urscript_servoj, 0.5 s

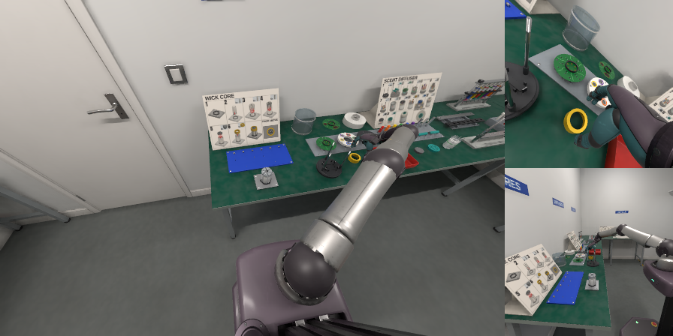R joints 53 76 -7 27 -136 -64 103, 565 -525 851, 0 0 -100, 99 13 0, 75, tips 15 2 124, 23 93 126, 6 92 125, -10 40 66, -21 39 59. Torso joints 637. Base. Head -9 52. Camera 17 140 1516, 61 -9 -79, -15 -99 0
servoj([0.9234, 1.3227, -0.1235, 0.4776, -2.3777, -1.1191, 1.8037])
rq_move(56)
set_thumb([0.015, 0.002, 0.124])
set_index([0.023, 0.093, 0.126])
set_middle([0.006, 0.092, 0.125])
set_ring([-0.010, 0.040, 0.066])
set_little([-0.021, 0.039, 0.059])
set_torso([0.637])
set_base([0.000, 0.000, 0.0000])
set_head([-0.1500, 0.9013])

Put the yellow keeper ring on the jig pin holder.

servoj([0.9259, 1.4001, -0.1287, 0.4340, -2.3593, -1.0924, 1.7812])
rq_move(62)
set_thumb([0.015, 0.003, 0.124])
set_index([0.023, 0.091, 0.126])
set_middle([0.006, 0.091, 0.125])
set_ring([-0.011, 0.040, 0.066])
set_little([-0.021, 0.039, 0.060])
